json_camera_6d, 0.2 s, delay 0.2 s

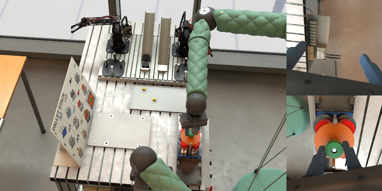R 216 165 1779, 0 63 78, -99 13 -10, 35. L 2 336 1430, 0 63 78, -20 76 -61, 110. Base. Camera 1601, 0 -63 -78
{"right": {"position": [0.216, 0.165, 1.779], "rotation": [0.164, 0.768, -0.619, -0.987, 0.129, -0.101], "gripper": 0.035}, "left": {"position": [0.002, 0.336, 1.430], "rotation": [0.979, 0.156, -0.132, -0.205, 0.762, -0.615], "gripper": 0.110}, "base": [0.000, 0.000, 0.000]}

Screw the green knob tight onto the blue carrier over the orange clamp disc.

{"right": {"position": [0.216, 0.165, 1.778], "rotation": [0.165, 0.768, -0.619, -0.986, 0.131, -0.101], "gripper": 0.050}, "left": {"position": [0.002, 0.336, 1.430], "rotation": [0.979, 0.157, -0.132, -0.205, 0.762, -0.614], "gripper": 0.110}, "base": [0.000, 0.000, 0.000]}
